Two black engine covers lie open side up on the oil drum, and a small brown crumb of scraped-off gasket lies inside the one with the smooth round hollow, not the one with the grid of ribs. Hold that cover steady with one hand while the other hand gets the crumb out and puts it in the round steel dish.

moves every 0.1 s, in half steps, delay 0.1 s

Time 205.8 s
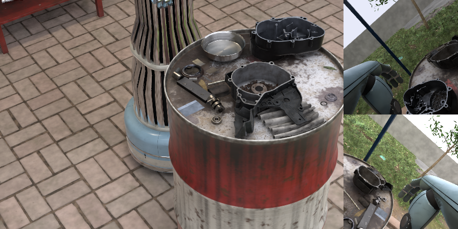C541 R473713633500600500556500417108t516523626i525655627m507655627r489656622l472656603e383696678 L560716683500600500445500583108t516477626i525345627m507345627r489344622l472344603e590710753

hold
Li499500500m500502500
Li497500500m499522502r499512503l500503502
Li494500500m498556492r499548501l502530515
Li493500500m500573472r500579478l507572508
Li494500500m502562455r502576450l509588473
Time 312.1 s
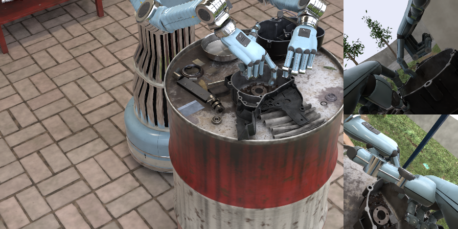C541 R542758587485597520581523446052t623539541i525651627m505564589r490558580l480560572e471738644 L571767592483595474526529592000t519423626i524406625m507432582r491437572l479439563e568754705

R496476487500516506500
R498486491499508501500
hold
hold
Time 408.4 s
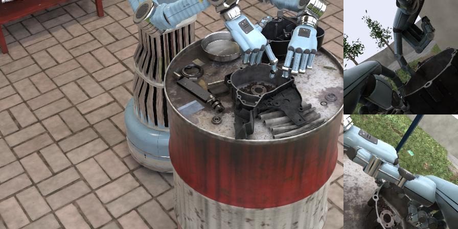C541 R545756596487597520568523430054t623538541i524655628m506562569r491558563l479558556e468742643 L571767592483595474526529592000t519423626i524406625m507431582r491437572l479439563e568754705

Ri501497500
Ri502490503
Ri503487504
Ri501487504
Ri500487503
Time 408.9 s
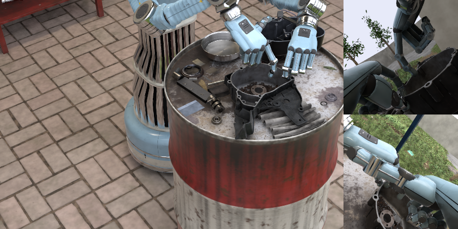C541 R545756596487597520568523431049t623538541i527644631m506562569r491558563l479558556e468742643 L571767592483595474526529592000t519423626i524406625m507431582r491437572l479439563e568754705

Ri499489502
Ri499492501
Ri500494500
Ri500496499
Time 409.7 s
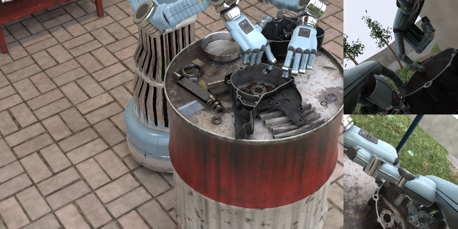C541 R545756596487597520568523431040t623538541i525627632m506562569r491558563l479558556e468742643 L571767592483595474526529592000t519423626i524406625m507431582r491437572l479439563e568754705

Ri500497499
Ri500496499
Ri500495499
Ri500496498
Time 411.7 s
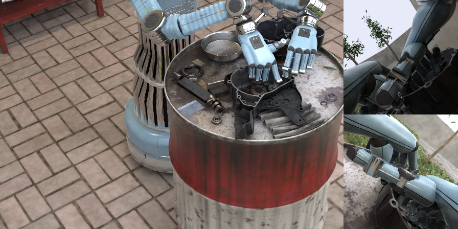C541 R553775596494599514541515410035t623538541i525617627m506562569r491558563l479558556e473753645 L572767592483595474526529592000t519423626i524406625m507431582r491437572l479439563e568754705

R499512501
R499508501
R500508500
hold
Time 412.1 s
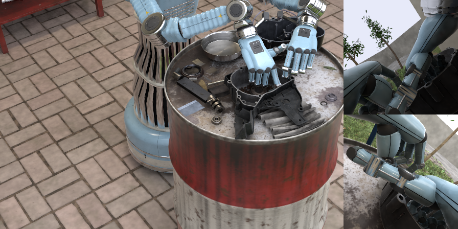C541 R553778596494599514540515410035t623538541i525617627m506562569r491558563l479558556e472755645 L571767592483595474526529592000t519423626i524406625m507431582r491437572l479439563e568754705

R500502503501498501500i499501500
R500500503506496503500
R500498503508492503500i499502501
R500498503508490503500i500503501
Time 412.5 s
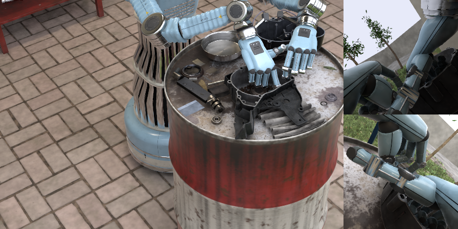C541 R553778596493598516542518411035t623538541i524617627m506562569r491558563l479558556e473754645 L571767592483595474526529592000t519423626i524406625m507431582r491437572l479439563e568754705

R500498503507490502500i501502501
R500498503506488500500i502501501
R500498503506486500500i503499500
R499500501506484500500i503498500
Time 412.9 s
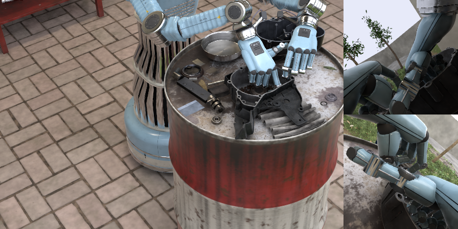C541 R552778597490597520549522416036t623538541i525619628m506562569r491558563l479558556e473753645 L571767592483595474526529592000t519423626i524406625m507431582r491437572l479439563e568754705

R499500501506482500500i503497499
R500500503506480500500i501497499
R499500501506478500500i499499499
R499500501504480499500i497502500e492492497
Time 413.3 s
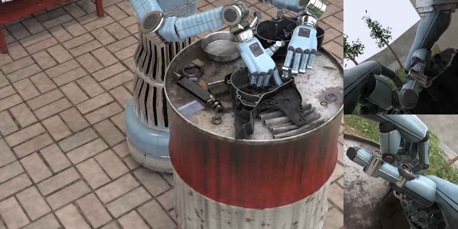C541 R552778597486597522560526424034t623538541i527615627m506562569r491558563l479558556e472752645 L571767592483595474526529592000t519423626i524406625m507431582r491437572l479439563e568754705

R497498503503484500500i497504501
R494498503503484500500i497506502
R494498503503486500500i497505502
R494500503503492500500i499504501
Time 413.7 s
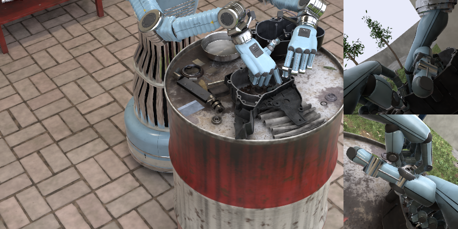C541 R551777597484596523570528434036t623538541i523619628m506562569r491558563l479558556e471751644 L572767592483595474526529592000t519423626i524406625m507431582r491437572l479439563e568754705

R496500504501496501500i501502500
R497500506i504498499
R497500505501500501500i503494499
Ri503493499
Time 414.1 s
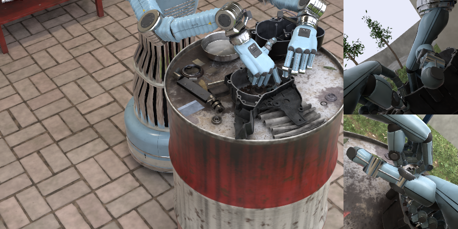C541 R550777598482596523571529436037t623538541i524620628m506562569r491558563l479558556e470751644 L571767592483595474526529592000t519423626i524406625m507431582r491437572l479439563e568754705

R499498501501500501500i502493499
Ri500499500
Ri499502501
R500496500i498504501
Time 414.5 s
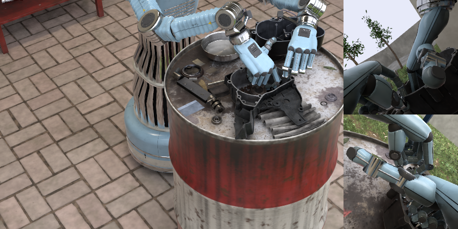C541 R550777598482595524571530436034t623538541i526615627m506562569r491558563l479558556e470751644 L571767592483595474526529592000t519423626i524406625m507431582r491437572l479439563e568754705

R503478494500504500500
R505456488499506499500
R501440480
R496436474496504498500
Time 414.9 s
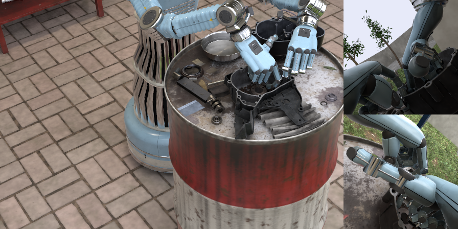C541 R551771596483595524569529434035t623538541i525617628m506562569r491558563l479558556e474745645 L572767592483595474526529592000t519423626i524406625m507431582r491437572l479439563e568754705

R492440470496504498500
R486452464496504498500
R489470464497498497500
R495484467499494499500
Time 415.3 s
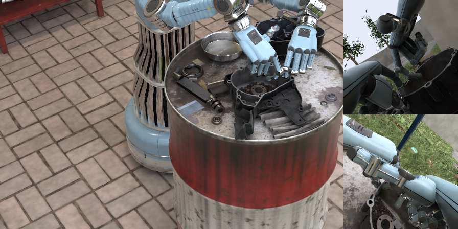C541 R549759588485596523568527432035t623538541i525617628m506562569r491558563l479558556e477735647 L571767592483595474526529592000t519423626i524406625m507431582r491437572l479439563e568754705

R498494480
R500496494497500500500
hold
hold
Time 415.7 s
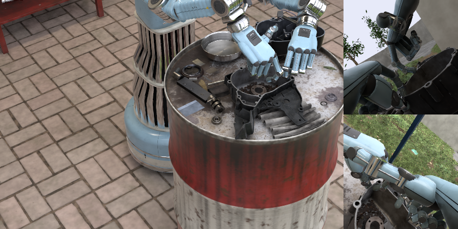C541 R548758585485596522570526434035t623538541i525617628m506562569r491558563l479558556e480732648 L571767592483595474526529592000t519423626i524406625m507431582r491437572l479439563e568754705

R497504508497492494500
R496506517495484488500
R493508519494480487500
R494506524492478485500
